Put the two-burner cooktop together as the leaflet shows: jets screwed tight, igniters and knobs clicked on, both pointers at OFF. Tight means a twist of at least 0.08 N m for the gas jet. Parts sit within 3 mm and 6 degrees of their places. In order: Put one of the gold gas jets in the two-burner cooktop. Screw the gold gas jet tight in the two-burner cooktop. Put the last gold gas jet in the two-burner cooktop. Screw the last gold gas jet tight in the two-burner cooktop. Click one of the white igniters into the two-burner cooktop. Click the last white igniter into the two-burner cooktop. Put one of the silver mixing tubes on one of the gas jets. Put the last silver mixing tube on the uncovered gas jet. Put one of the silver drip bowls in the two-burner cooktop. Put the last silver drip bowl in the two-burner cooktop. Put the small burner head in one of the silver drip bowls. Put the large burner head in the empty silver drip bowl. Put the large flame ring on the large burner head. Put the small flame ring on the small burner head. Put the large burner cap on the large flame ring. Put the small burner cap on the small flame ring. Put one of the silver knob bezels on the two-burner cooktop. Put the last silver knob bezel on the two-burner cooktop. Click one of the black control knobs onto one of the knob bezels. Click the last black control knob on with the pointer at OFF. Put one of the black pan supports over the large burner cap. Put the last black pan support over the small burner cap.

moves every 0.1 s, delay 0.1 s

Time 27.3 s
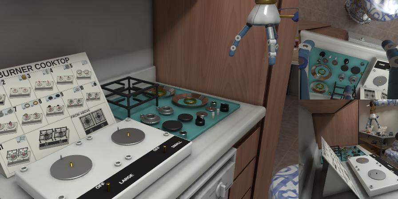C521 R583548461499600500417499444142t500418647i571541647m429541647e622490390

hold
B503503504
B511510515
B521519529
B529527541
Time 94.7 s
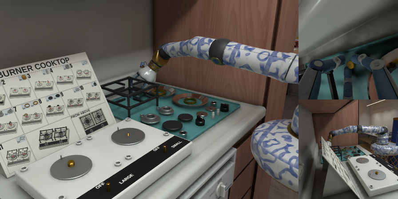C521 R478614561440580502580560492017t500484647i515507647m484508647e563551494

hold
hold
hold
hold
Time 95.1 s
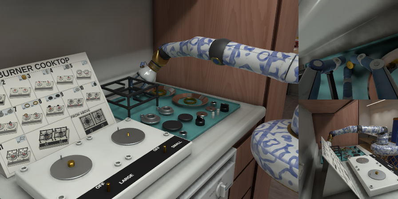C521 R478614561440580502580560492015t500486645i514505646m484507646e563551494

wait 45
R502497500
R503496500
R503495499
R503495499
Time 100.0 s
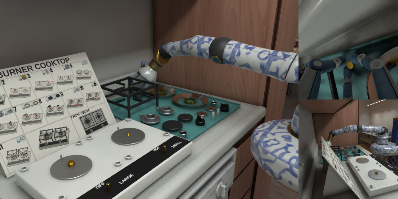C521 R479613561440580502580560492015t500486645i514505646m484507646e563549494

R505494500
R507492500e497492496
R507491500
R506492500
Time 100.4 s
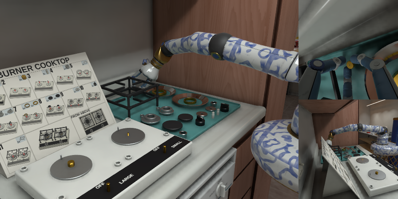C521 R482610561440580502580560492015t500486645i514505646m484507646e562545492

hold
R501498500
hold
hold
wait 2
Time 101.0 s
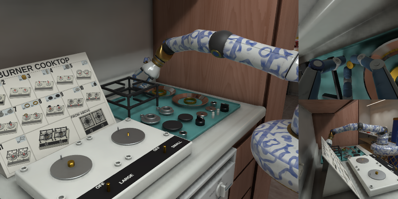C521 R483609561440580502580560492015t500486645i514505646m484507646e563544491

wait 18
R504489500
R509478500
R512472500
R513470499
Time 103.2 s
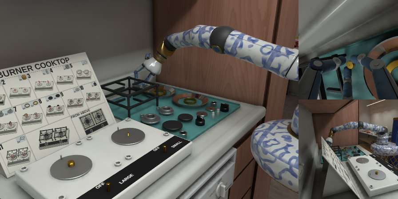C521 R486601562440580502580560492015t500486645i514505646m484507646e563537490

R513467498
R513465495
R512469481500497499500
R508475465500494498500e497467469
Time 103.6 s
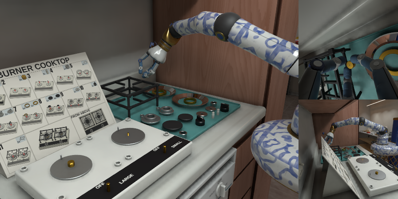C521 R491587558440580501580560494015t500486645i514505646m484507646e565525484

R502484453501491496500
R498493447501488496500
R497499446500486496500
R497500446500484495500
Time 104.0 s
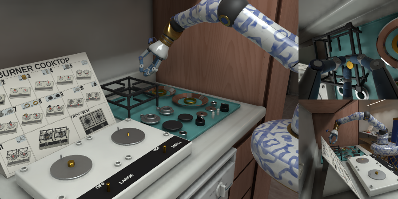C521 R492583536444583493582556508015t500486645i514505646m484507646e564513469

R497500448500483495500
R497500449500482496500
R496499449500481497500e499492480
R495498447499480498500e499494481
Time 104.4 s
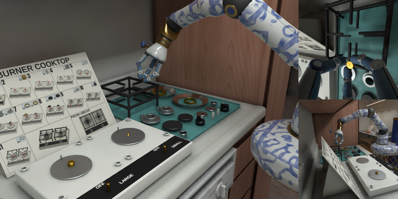C521 R491583514452585480580552529015t500486645i514505646m484507646e565507460

R495499446498479498500
R496499447498479499500
R497499448498480500500
R497499448498481501500
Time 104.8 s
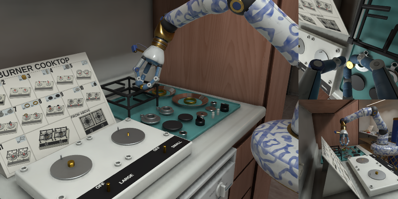C521 R490582490460585466568552551015t500486645i514505646m484507646e566504452

R497499449497482501500
R496498449497483502500
R496499450497484502500e500497484
R497502450497486502500e499498484
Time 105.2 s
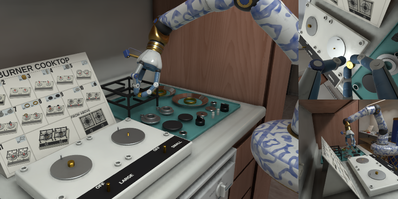C521 R489582467469583453552556565015t500486645i514505646m484507646e567501446

R497509451497488502500e500499485
R498516453497491502500e499500486
R499527465498495502500e495504489
R500535478e491509493
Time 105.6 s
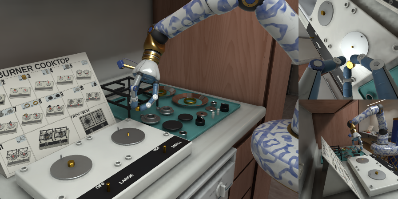C521 R488589448473580447541560569015t500486645i514505646m484507646e566502440

R500530491
R499521498
R500510501
hold
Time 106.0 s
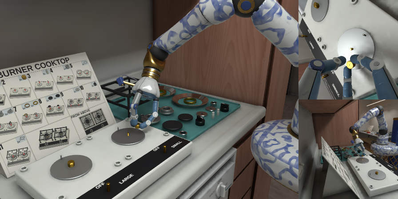C521 R488599445473580446541560569015t500486645i514505646m484507646e563505440

hold
hold
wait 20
R499502500
R499505500
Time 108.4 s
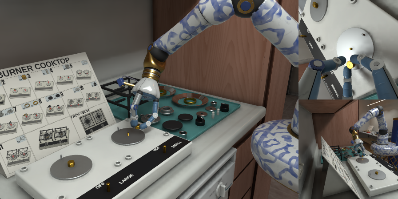C521 R488599445473580447541560569015t500486645i514505646m484507646e562505440

R500506500
R500506500
R500506500
R500505500
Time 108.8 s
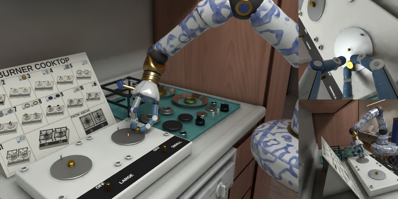C521 R488602445473580446541560569015t500486645i514505646m484507646e561507440

Rt500498501i497501499m503500499
Rt500495502i501504500m500502500
Rt500493501i504505500m497503500
Rt500494501i504505500m497503500
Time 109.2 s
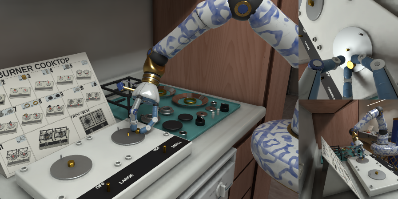C521 R488603445473580447541560569021t500482646i516508646m483509646e561507440

Ri504503500m498503500
Ri502502500m499501500
R501499502
R502497503i501501501
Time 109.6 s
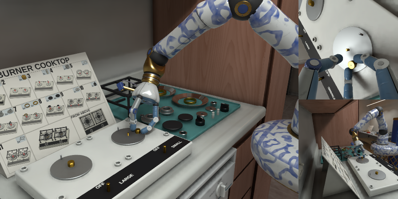C521 R488603446473580447541560569027t500478647i519511646m481511646e561507440

R503494504
R503491505
R503490505i499499500
R503490505
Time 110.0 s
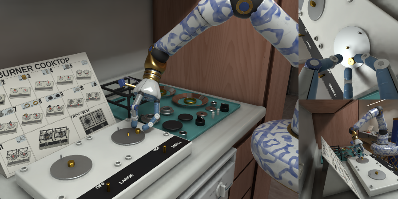C521 R489599448473580447541560569027t500478647i519511647m481511646e563505441

R502493504
hold
R500500500
hold
R500500499501499500500
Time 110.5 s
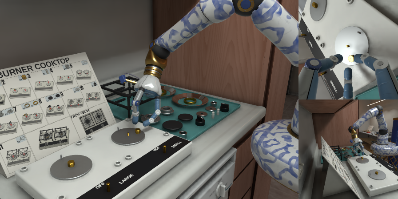C521 R489598448473580447541560569027t500478647i518511647m481511646e563504441

R500497499504494503500
R499495498508487506500
R499496497512478510500
R499498497516470513500
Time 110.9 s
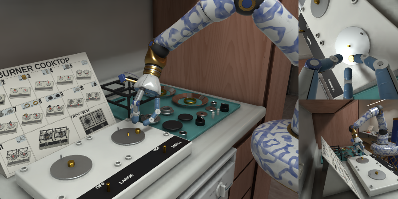C521 R489597448475583450527556578027t500478647i518511647m481511646e564503440

R499499498518466514500e501498490
R499499498519464513500
R498500498518463512500
R499500498517463510500
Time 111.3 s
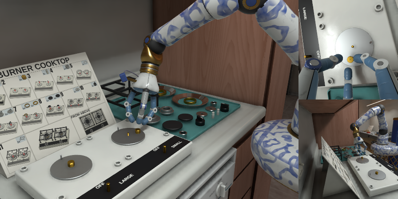C521 R489596448480590461472533590027t500478647i518511647m481511646e565502436

R499500498516463509500
R499499498516462508500
R499500499515461507500
R499500499514460505500e498503492
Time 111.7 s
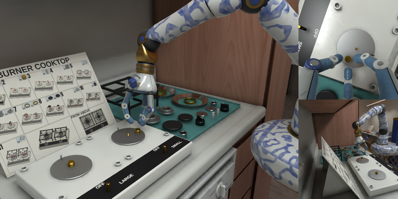C521 R488597448486596474423506564027t500478647i518511647m481511646e565502434

R499500498513461503500
R499500497513460503500
R500500498512460502500
R500500498511462500500
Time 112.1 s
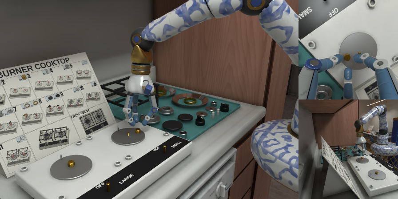C521 R488597447493599487401494508027t500478647i518511647m481511646e565503432

R499501497510464498500
R498501498508469498500
R499503498506477498500
R499505498503486499500
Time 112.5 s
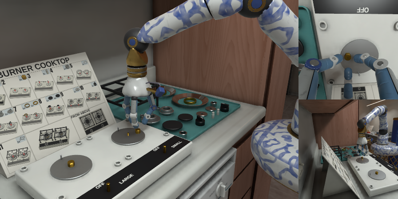C521 R487597447498600498409498458027t500478647i518511647m481511646e563505431

R499503499501493499500
hold
hold
hold
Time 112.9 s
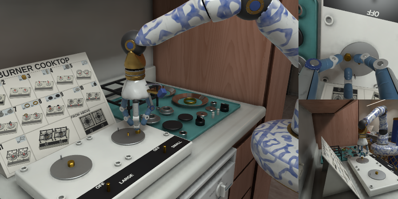C521 R487598446500600500414500450027t500478647i518511647m481511646e562506431

R501505500
R501510500
R501512500e498504495
R501510500e498504495
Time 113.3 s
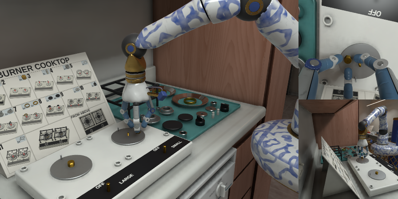C521 R487602446500600500413500450027t500478647i518511647m481511646e562507430

R501506500e499502498
hold
hold
Rt500503500i497498500m502499500
Rt500505500i495497500m504498500
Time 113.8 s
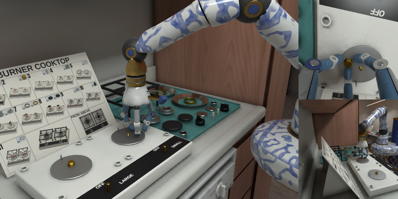C521 R488604446499600500413500450027t500478647i518510647m481511646e561508429

Rt500505500
Rt500505500i495497500m504498500
Rt500505500i495497500m504498500
Rt500505500i495497500m504498500
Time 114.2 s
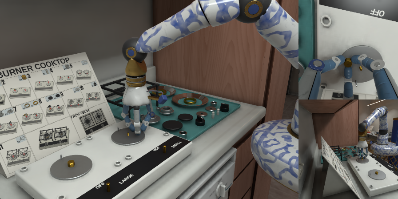C521 R488604446499600500413500450016t500484647i513507647m485509647e561507429

Rt500502499i496498498m503498499
Rt500505497i492496495m507496496
Rt500506496i492495494m508495495
Rm507496496
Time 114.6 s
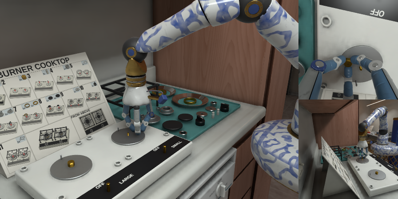C521 R488604446499600500413500450013t500485647i512507647m486508647e561507429

Ri493496496
hold
hold
R500495500
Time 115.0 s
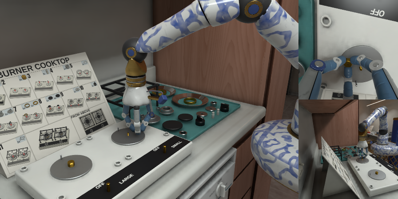C521 R488604446499600500413500450013t500486646i512506646m486508646e561508429

R500490500500499500500
R498486499500493500500
R496484498500484500500
R495488497500471500500
